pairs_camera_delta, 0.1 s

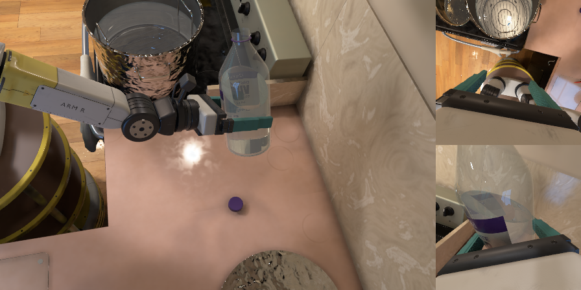R 81 -76 754, 91 -8 41, 39 48 -78, 104. L -429 -367 622, -11 46 88, 19 88 -44, 110. Camera 883, 10 -47 -88

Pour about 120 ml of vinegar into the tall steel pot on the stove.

R: position x=-19 y=-29 z=-6 rotation rx=-6.4 ry=+1.0 rz=-5.3 grip=-10 | L: position x=+0 y=+0 z=+0 rotation rx=+0.0 ry=+0.1 rz=-0.1
